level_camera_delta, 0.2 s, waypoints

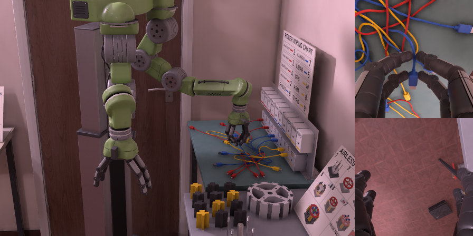R -153 654 1141, 0 100 0, 96 0 -29, 126, tips 18 -74 147, 18 74 147, -18 74 147, -18 -74 147. L 276 834 1843, 0 100 2, -96 0 -28, 3, tips 18 10 147, 18 -9 146, -18 -15 147, -18 14 148. Base. Camera 918, 0 37 93, 100 -1 0

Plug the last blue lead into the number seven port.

R500500500500500500500 L509500504501518501499t500500500i500500499m500505499r500494498 B500500500
